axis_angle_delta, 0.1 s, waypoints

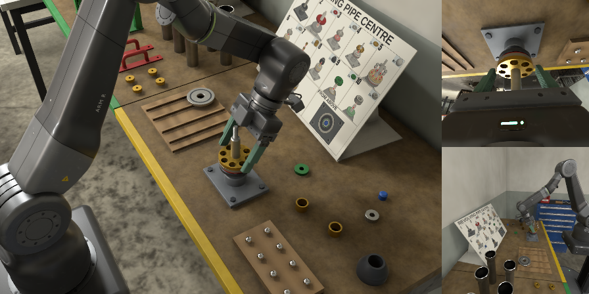R 483 30 89, -50 0 -86, 0 -100 0, 84. Base. Camera 114 -599 809, 34 64 -69, 87 -48 -2

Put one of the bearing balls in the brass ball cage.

position: 0.2 0.0 0.3; rotation: -0.68 -0.72 0.12 0.6
base: 0.0 0.0 0.0
